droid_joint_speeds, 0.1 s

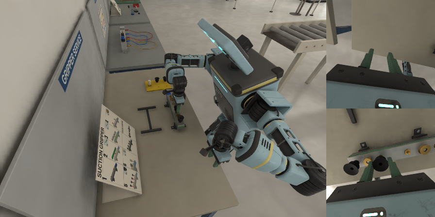R joints 110 20 -84 111 -90 96 -89, 399 -33 121, 0 0 -100, 0 -100 0, 40. L joints 123 84 -84 126 102 -103 -134, 349 395 189, 0 0 -100, 4 -100 0, 40. Torso joints 448. Base. Camera 655 698 877, -15 -69 -70, -98 21 1

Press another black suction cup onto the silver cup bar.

[-0.04, -0.01, -0.03, 0.02, -0.05, -0.03, 0.02, 0.73, 0.00, 0.01, 0.00, 0.01, 0.00, 0.00, 0.00, 0.64, 0.000, 0.000, 0.000, 0.00]
